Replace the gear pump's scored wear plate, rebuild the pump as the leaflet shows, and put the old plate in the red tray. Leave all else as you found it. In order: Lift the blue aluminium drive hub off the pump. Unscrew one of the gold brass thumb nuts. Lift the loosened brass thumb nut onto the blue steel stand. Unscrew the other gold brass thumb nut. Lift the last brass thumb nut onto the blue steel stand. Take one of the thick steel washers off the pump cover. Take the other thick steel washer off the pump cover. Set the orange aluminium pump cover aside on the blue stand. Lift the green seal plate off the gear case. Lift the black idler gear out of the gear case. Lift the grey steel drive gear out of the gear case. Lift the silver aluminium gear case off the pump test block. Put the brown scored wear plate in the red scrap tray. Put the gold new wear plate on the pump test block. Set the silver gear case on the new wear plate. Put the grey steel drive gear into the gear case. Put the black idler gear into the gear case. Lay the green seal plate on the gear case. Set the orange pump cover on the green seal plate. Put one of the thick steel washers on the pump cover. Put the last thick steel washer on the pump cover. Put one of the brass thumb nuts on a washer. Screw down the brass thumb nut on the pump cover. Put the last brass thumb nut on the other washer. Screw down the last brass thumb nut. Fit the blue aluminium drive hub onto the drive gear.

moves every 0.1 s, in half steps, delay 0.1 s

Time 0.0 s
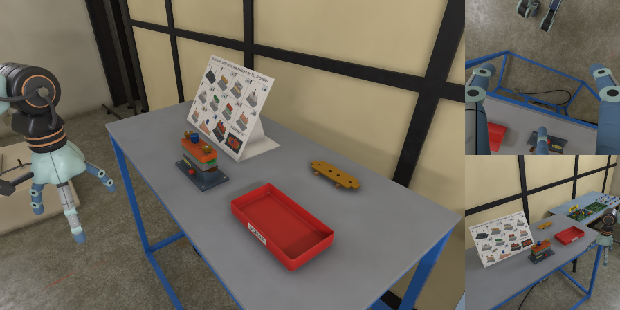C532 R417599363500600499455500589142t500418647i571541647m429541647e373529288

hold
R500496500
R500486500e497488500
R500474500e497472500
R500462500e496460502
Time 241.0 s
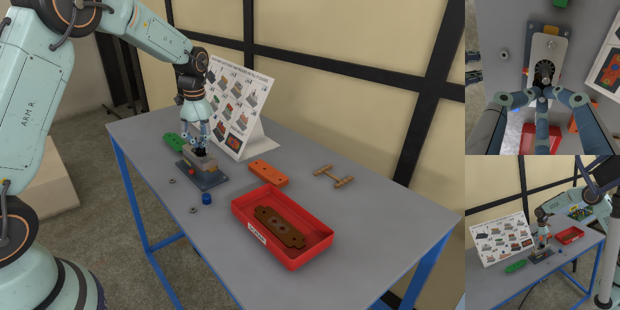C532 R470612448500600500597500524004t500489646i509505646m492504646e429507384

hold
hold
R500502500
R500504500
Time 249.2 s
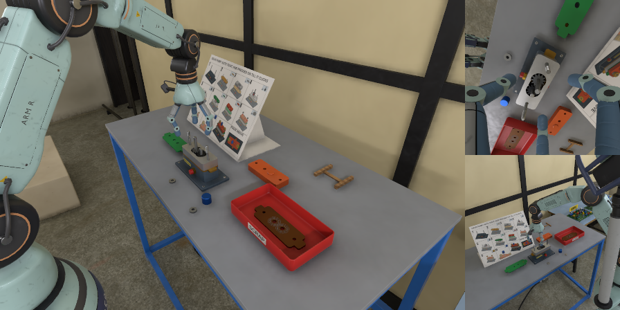C532 R462603462500600500586500550087t500448647i545525647m456526647e426509389

R454520586500496500500
R456536580500496500500
R459550577500496500500
R461556576501496501500
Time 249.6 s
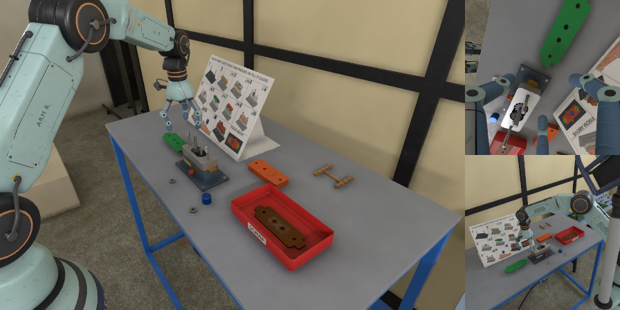C532 R452610479500600499585501553087t500448647i545526647m455526647e424520403

R460554573501496501500
R463550567
R469546559501498499500
R477534542
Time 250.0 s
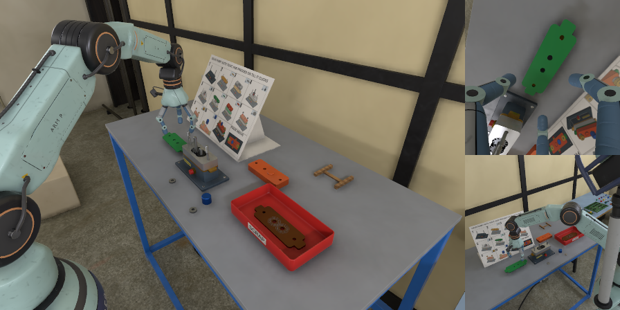C532 R444621494500600499584501555087t500448647i545526647m455526647e422534414

R486520526501498501500
R495508511
R499502504
hold
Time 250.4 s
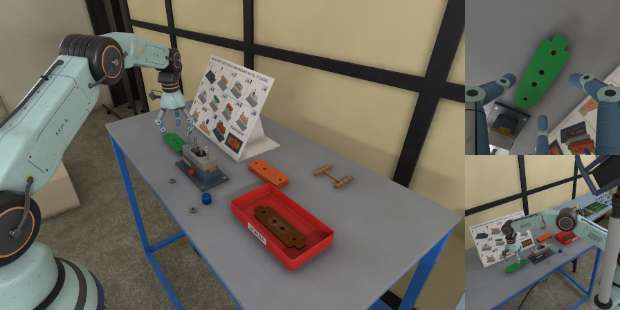C532 R442624498499600499583501555087t500448647i545526647m455526647e421538417

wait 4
R503500500
hold
hold
hold
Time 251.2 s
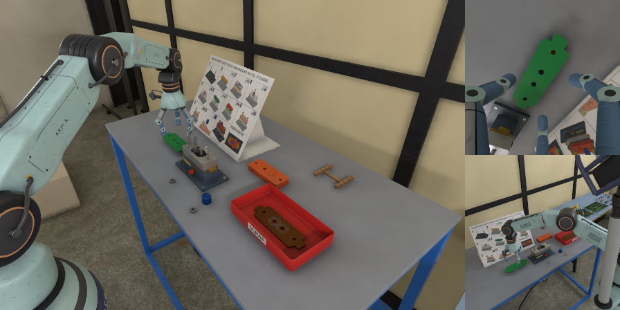C532 R443624498499600499583501555087t500448647i545526647m455526647e421538417

R499512501
R499528501
R500544503
R501550501
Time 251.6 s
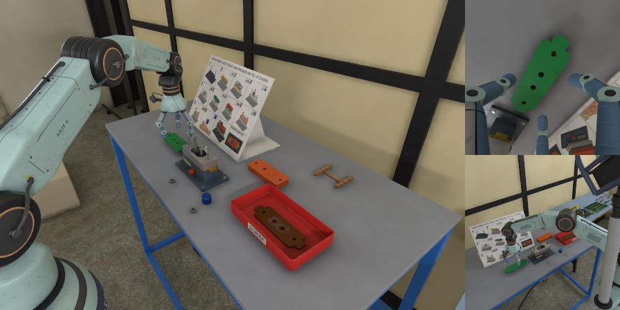C532 R443629498499600499583501555087t500448647i545526647m455526647e421540418

R501544501
R500532500
R500516500
R500506500
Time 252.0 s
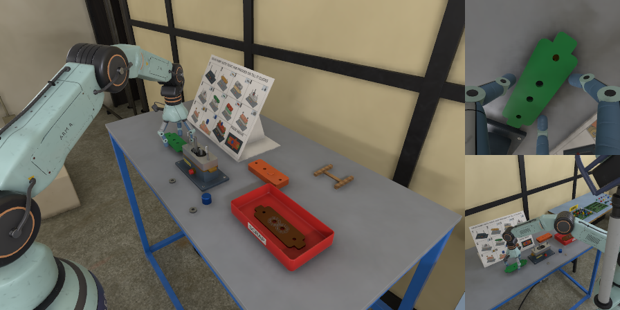C532 R443636498499600499583501555087t500448647i545526647m455526647e422543420

hold
Rt500505500i495497500m505497500
Rt500512500i490494500m510494500
Ri490494500m510494500
Rt500498500i490495500m510494500
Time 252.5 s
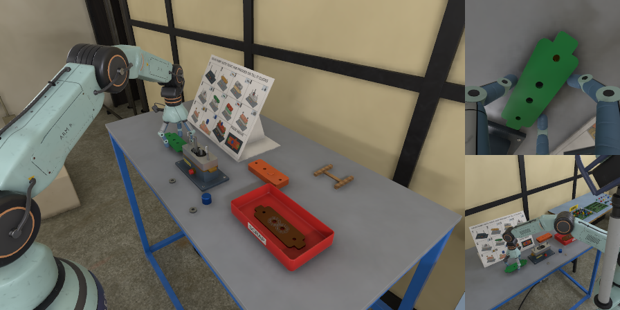C532 R443636498499600499583501555075t500454647i539523647m461523647e422543420

Rt500503499i498498499m502497499
Rt500507498i497496498m503496498
Rt500510498i500497499m499498499
Rt500511498i497495499m502496499
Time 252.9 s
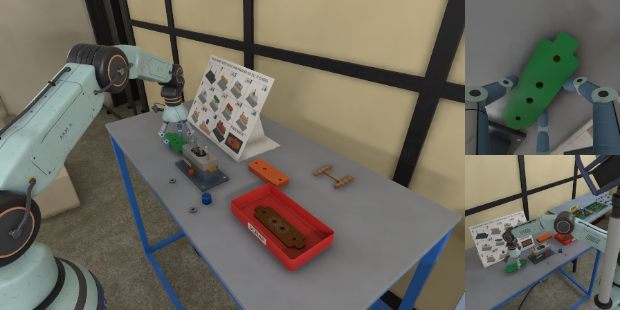C532 R443636498499600499583501555070t500453647i535522646m465521647e422543420

Rt500509499m502495499
Ri498494499m502494499
hold
hold
